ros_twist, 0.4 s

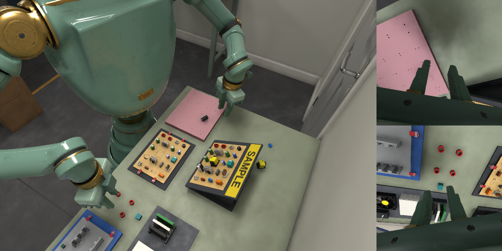R 346 -273 922, 13 12 -98, -67 74 0, 26. L 308 227 877, -3 -9 -100, 96 -28 0, 32. Base. Camera 680 -307 1585, -45 42 -79, 67 74 1

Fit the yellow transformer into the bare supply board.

right_twist: {linear: {x: -0.001, y: 0.000, z: 0.001}, angular: {x: -0.01, y: 0.01, z: 0.00}}
right_gripper: {position: 0.026}
left_twist: {linear: {x: -0.001, y: -0.003, z: -0.001}, angular: {x: 0.00, y: 0.00, z: 0.00}}
left_gripper: {position: 0.028}
cmd_vel: {linear: {x: 0.000, y: 0.000}, angular: {z: -0.120}}
